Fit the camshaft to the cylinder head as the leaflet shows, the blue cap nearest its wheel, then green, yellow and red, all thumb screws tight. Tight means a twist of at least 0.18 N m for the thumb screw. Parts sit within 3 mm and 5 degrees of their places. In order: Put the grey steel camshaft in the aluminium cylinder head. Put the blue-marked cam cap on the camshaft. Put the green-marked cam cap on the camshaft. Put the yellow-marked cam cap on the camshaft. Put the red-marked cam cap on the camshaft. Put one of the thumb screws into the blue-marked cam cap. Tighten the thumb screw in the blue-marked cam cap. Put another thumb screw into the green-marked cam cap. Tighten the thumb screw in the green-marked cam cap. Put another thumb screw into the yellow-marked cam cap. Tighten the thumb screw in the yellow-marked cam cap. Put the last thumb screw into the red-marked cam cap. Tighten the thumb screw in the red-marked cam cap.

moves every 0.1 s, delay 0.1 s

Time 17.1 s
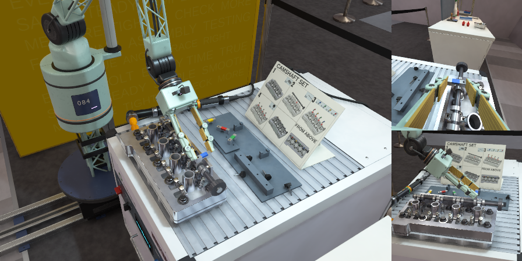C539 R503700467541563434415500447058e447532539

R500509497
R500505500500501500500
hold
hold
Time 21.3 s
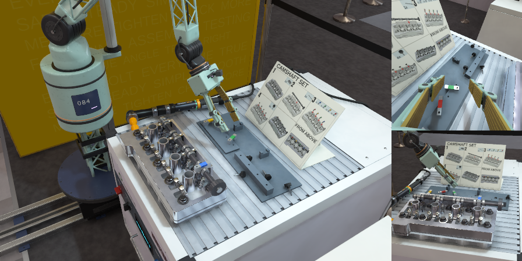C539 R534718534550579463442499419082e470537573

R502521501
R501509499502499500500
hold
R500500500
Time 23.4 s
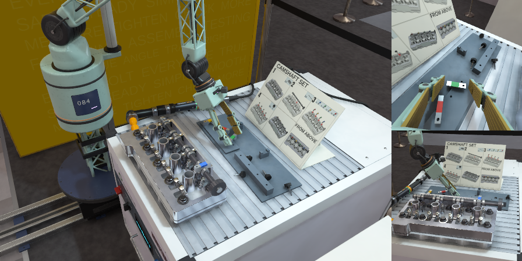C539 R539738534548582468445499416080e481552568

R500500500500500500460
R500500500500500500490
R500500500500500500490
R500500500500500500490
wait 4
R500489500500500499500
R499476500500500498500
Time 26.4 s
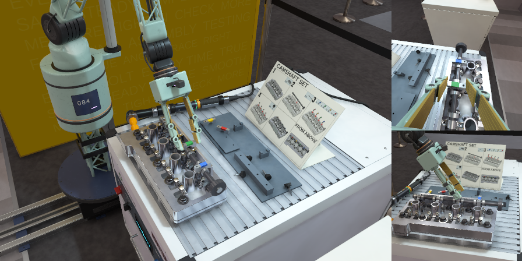C539 R492701483530582452414503450059e437520547

hold
hold
R500502500501500500500
R500503500501499499500
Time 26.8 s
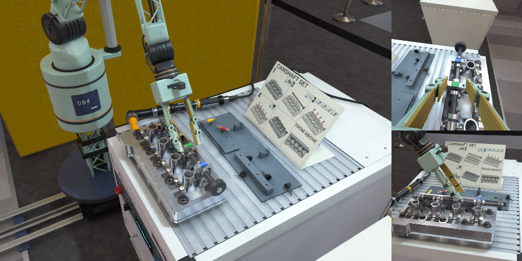C539 R492703483529582451413501451059e438521547

R500505500
R500504500
R500503500
R500502500
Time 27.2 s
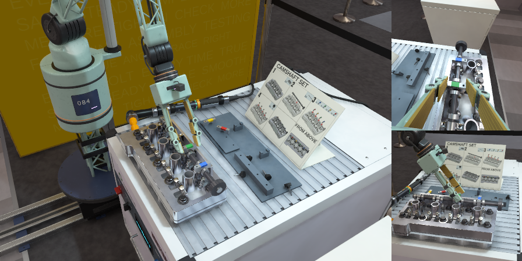C539 R492704483530582452414502450059e439522545

hold
R500499500500500500500
hold
hold
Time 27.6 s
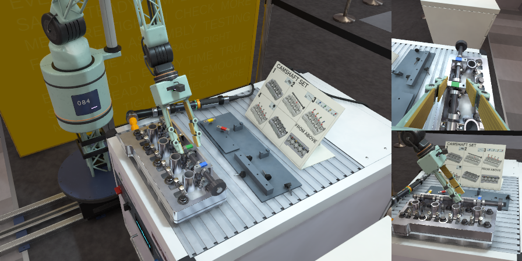C539 R492705483530582452413502450059e439522545

R500501500
R500503500
R500503500
R500503500
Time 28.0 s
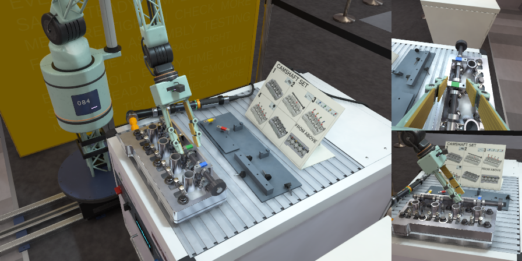C539 R492705483530582452413503450059e439523545

hold
hold
R500501500500500500510
hold
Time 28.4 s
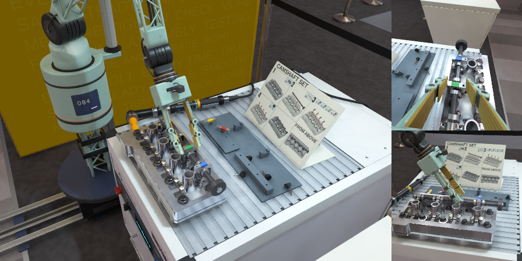C539 R492706483531582452414503450059e439523545

hold
hold
hold
hold
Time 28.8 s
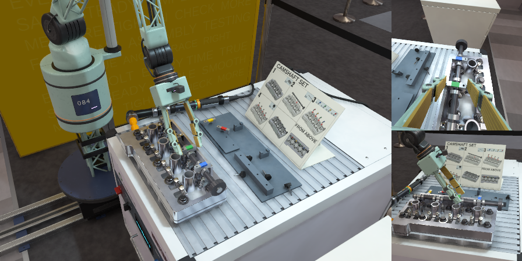C539 R492706483531582452414503450069e440523544

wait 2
R498491502
R497482507499500499500
R500480524500499499500
R506489540501498500513
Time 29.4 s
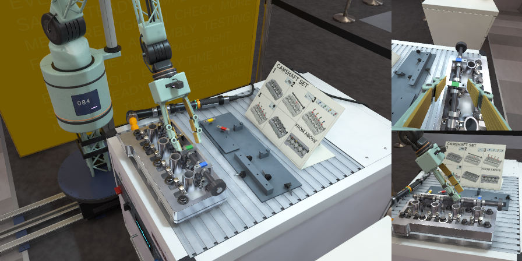C539 R491701485532582451414503450069e437521547

R512497550501499500500
R513503553502501501500
R514507553
R514509553503501501500
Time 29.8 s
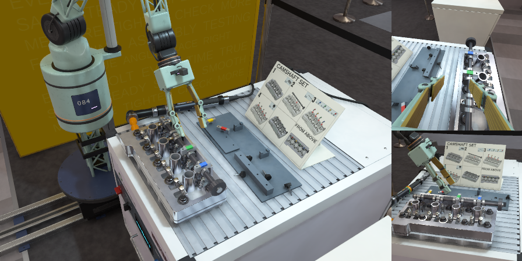C539 R495700502532582453414504449082e440517559

R514509554
R515509553503501501500
R515509553
R515509553
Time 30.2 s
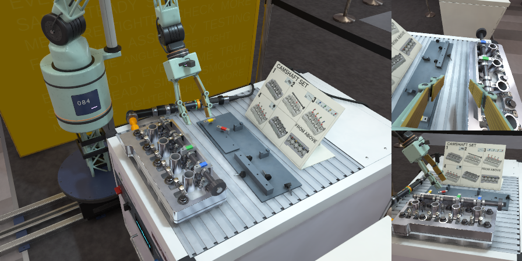C539 R502704527530584454413504451082e449518574

R514509553502500500500
R514509553502500500500
R514512551
R514516550502500501500
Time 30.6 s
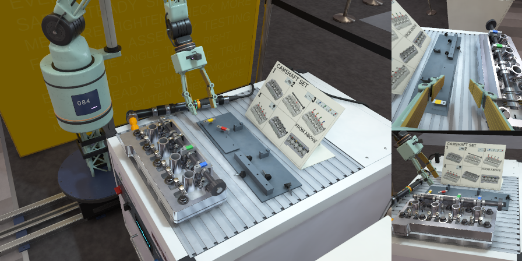C539 R508707548529584454412505452082e457521590

R514524546502501502500
R513531540502502502500
R510537527502502503500
R506537514501502503500
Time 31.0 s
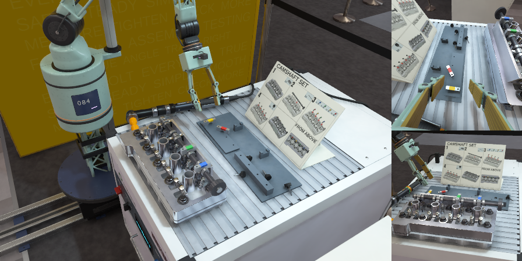C539 R513718566526585454411503455082e468528604

R503529504
R502519501502500501500
R500508499502499501500
R500503499
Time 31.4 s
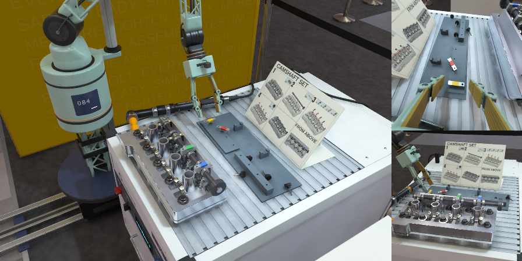C539 R514728568522586454410500456082e478539608

hold
hold
R501506499
R501512498
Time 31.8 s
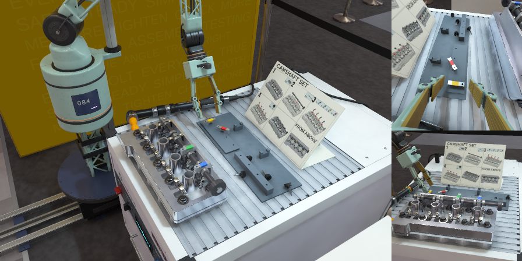C539 R514729568522587455410500456082e478539607

R502517496
R502516496499500499500
R502513497
R501510498
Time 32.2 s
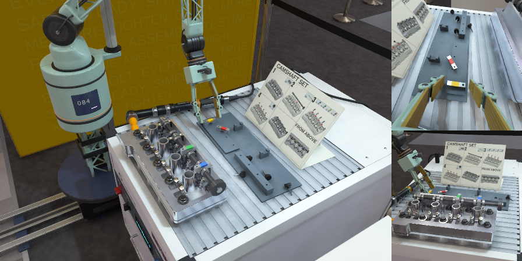C539 R515736566522586455410500456082e482544605

R501504499
hold
hold
R500500500500500500460
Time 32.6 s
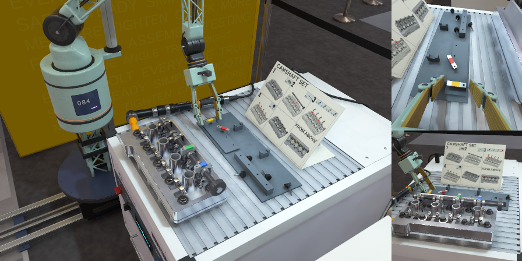C539 R515737566523586454410500456082e484547605

R500501500500500500460
R500501500500500500460
R500500500500500500460
R500500500500500500490
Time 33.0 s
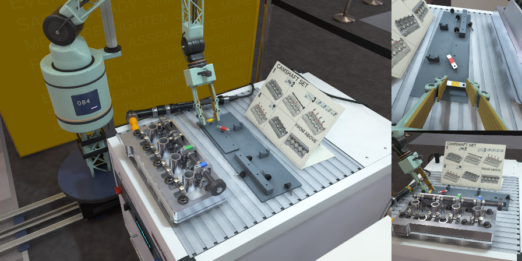C539 R515738566523586454410500456059e485547605

R500500500500500500490
R500500500500500500490
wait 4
R500489500500500499500
R500476500500499498500
R498459499501498497500
R496450496501497496500
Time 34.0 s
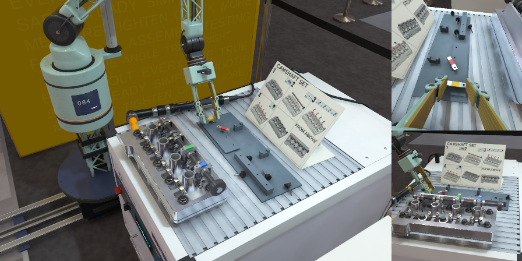C539 R515733566524586454411502455058e481543605

R494445490500496496500
R490447484500495497500
R486453474500496498500
R481460466499497498500
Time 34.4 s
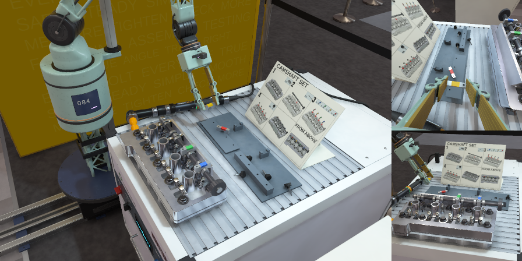C539 R513712563532585457414507450058e464524601

R477473458499498500500
R474484453499500501500
R471494450499501503500
R471498450498502503500
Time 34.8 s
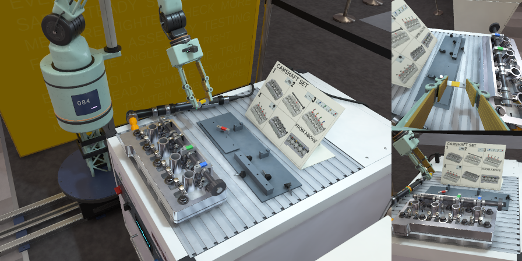C539 R504700547534584459416508446058e448513589

R471500450498502503500
R472501450499502503500
R471501450499502503500
R472502450499502503500
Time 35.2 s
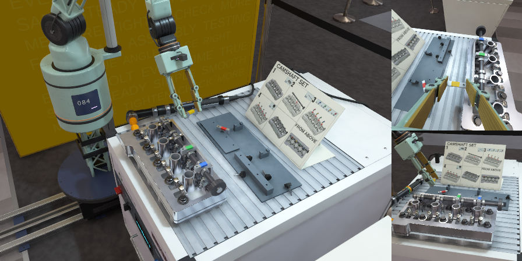C539 R492699527531585458415505447058e440512573

R474503455498502502500
R478505461498503502500
R486509475499503502500
R494511489
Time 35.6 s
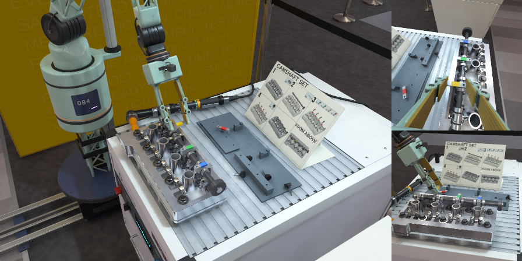C539 R481700508528586458414502449058e434512560

R499509498499502502500
R500503500499501501500
R500500501
hold
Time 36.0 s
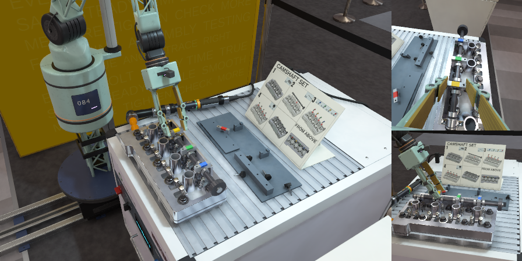C539 R479703505525587457413500451058e436515557

hold
hold
R500502500
R500504499
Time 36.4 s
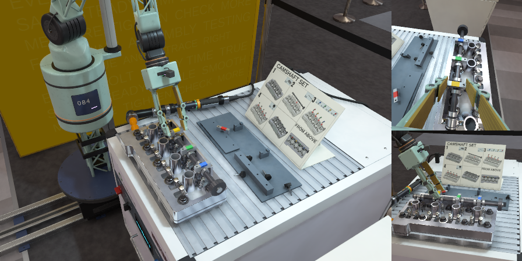C539 R479703505525587457413500451058e436515557

R501505499
R500504500
R500502501
R500501500
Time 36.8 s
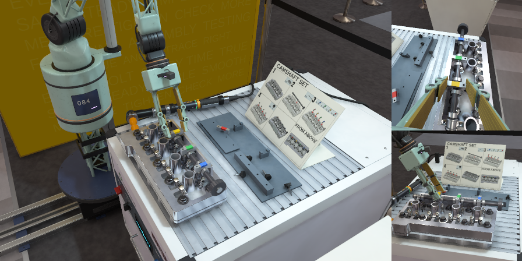C539 R479705505525587457413500451058e437516556

R500500500500500501500
hold
hold
R500503500
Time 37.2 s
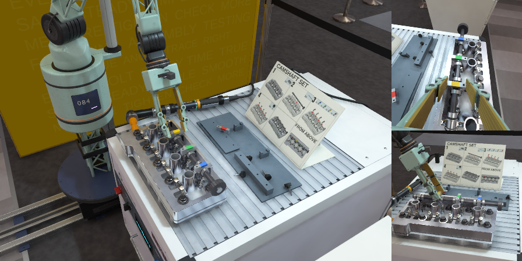C539 R479705505524587457413500451058e437516556

R500505500
hold
hold
hold
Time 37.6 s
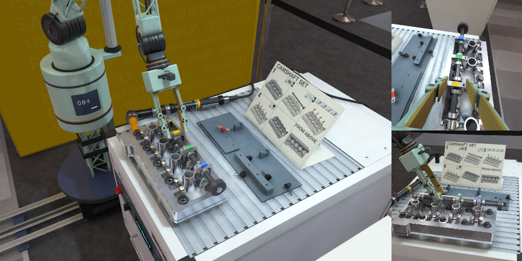C539 R479706505524587457413500451059e438517555

hold
R500502500500500500510
hold
hold
hold
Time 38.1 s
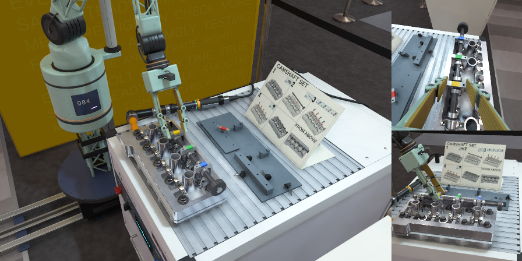C539 R479706505524587457413500451065e439517555

hold
hold
R499489502
R500479506500501500500
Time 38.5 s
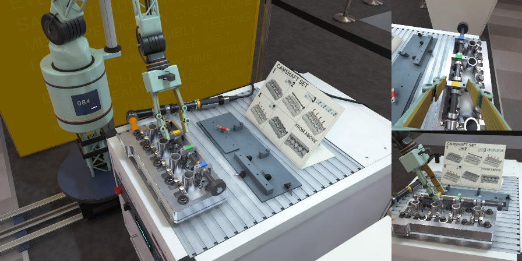C539 R479707505524587457413500451069e439518555

R508480516501504500500
R520491523502508500500
R527499526502511501513
R526501526502512500500
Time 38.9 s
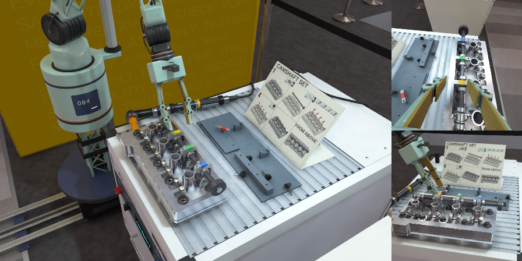C539 R484700512521587456409501458069e436513563

R526504524502513500500
R526506522502513500500
R526506523503513500500
R526506523503514500500
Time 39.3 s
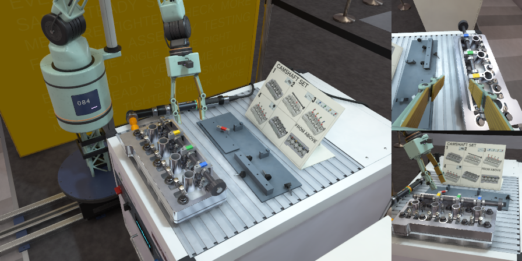C539 R495702522513588455403501475082e445515574

R527506524503514500500
R529507525503515500500
R530509526504516499500
R534509529504517499500
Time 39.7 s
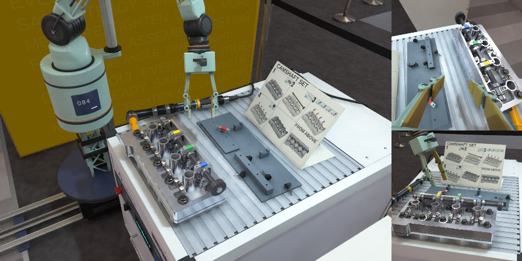C539 R506704532503590457400501496082e455520581

R535511531504518499500
R537514532504519500500
R534520529504519500500
R532526526504519499500
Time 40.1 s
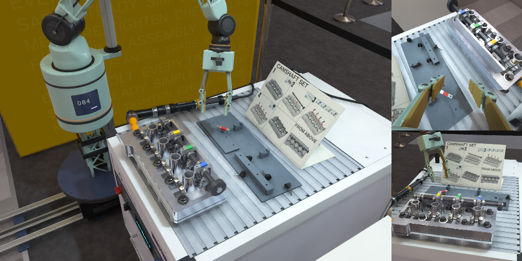C539 R519708543493592461402501520082e466529588

R526532521504518498500
R518537514504514499500
R510537507503510499500
R504529501
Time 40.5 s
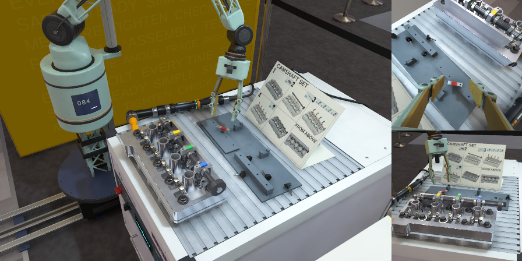C539 R531722552483593469411499546082e480543590

R501518499
R499507499
R499502499
hold
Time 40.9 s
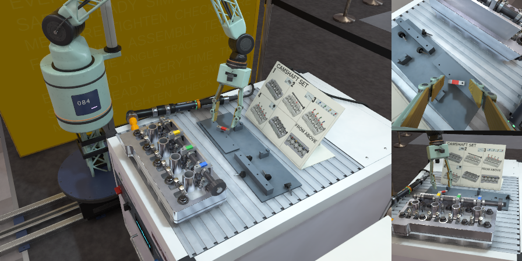C539 R531729552483594470412499548082e484550589

R500500500500500499500
hold
hold
R500506499
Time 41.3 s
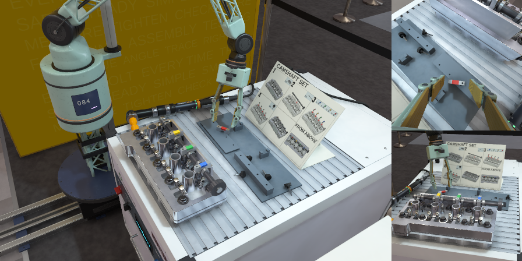C539 R531729552484594470412500548082e484549589

R499513498
R498517497
R498516497
R499513498
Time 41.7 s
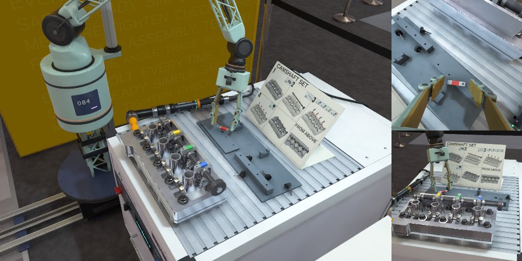C539 R530734551483594470412500548082e486552588

R500511498
R500505499
hold
hold
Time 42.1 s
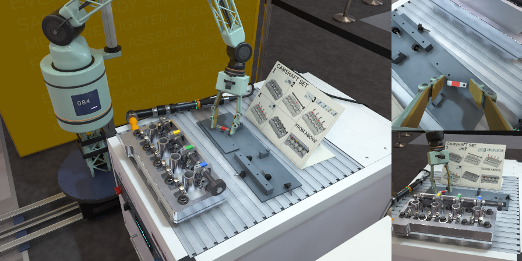C539 R530738551484594470412500548082e488555587

R500500500500500500460
R500500500500500500460
R500500500500500500460
hold
R500500500500500500460
R500500500500500500460
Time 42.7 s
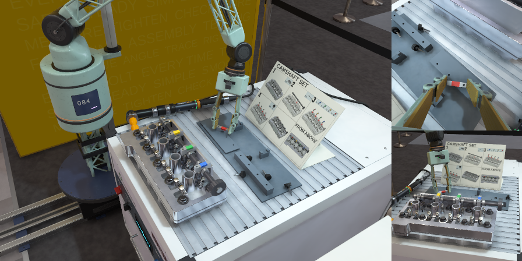C539 R530738551484594470412500548059e488555587

R500500500500500500490
R500500500500500500490
R500500500500500500490
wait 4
R500489500
R500477500500499500500
R498461500500496500500
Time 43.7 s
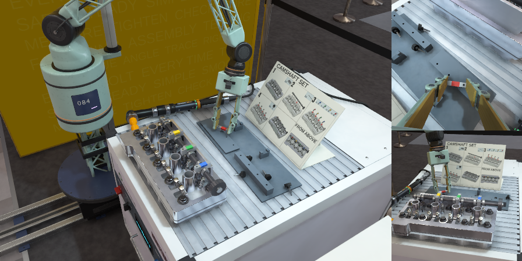C539 R530738551483594470412500548058e487554587

R496452499500492500500
R491447497500488501500
R486448495500484501500
R478455491500482501500
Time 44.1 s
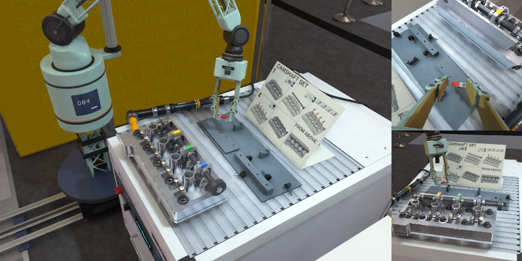C539 R529721551488594468408501540058e476539589

R470460489500481501500
R462470485500481502500
R456480483500482502500
R452490480500482502500
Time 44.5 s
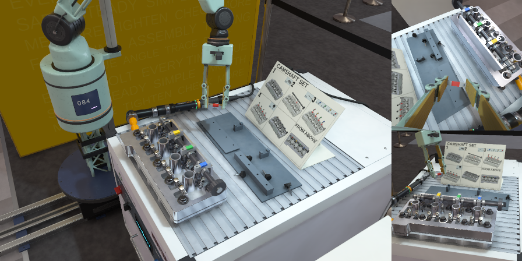C539 R520703547497594466401502514058e459522588

R451496480500482501500
R453499481500483501500
R455500483499484502500
R461500485499486502500
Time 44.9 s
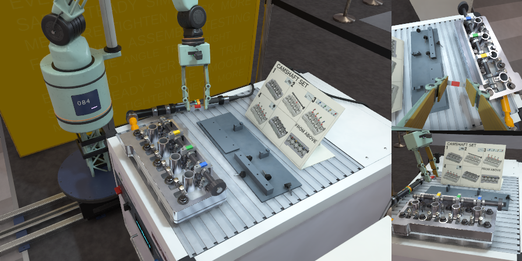C539 R500699539506594467401501487058e444512582

R467501487499488502500
R470501489500489501500
R472502489500490501500
R473502490500491501500
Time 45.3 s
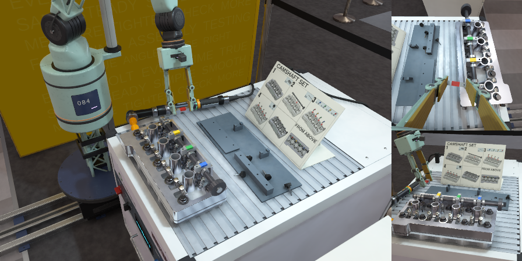C539 R483699533512594468406500465058e436508576

R475502491500492501500
R473503490500493501500
R472505489499494501500
R478509492
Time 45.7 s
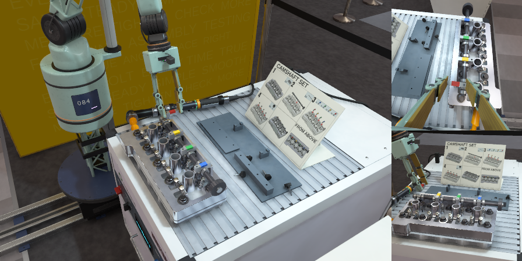C539 R474699530516594470411500455058e430506570

R490512496
R497511499
R499506500500500501500
hold
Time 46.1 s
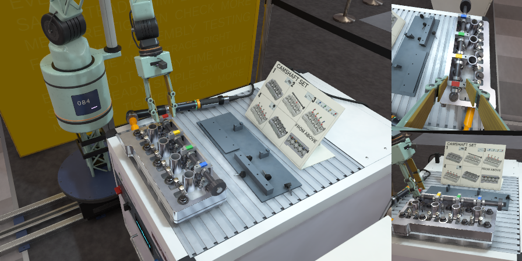C539 R467703527516594470413500451058e431508566

hold
R501500500
R501501500499500500500
R501503500
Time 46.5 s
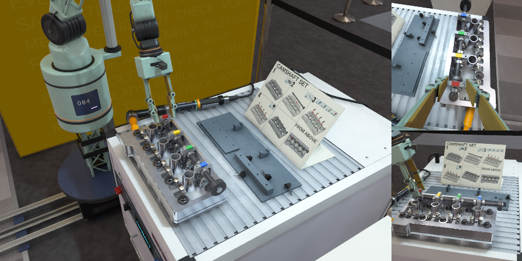C539 R467703527516594470413499451058e431509566

R500504500
R500503500
R500503500500500499500
hold
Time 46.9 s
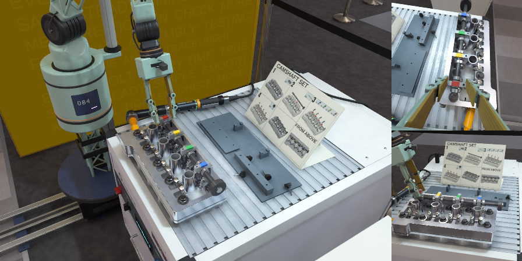C539 R467705527516594470413499451058e432510565

hold
hold
R500502500
R500504500
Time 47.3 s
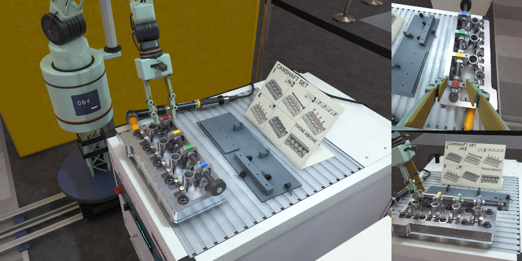C539 R467705527516594470413500451058e433510565

R501504500
hold
hold
hold
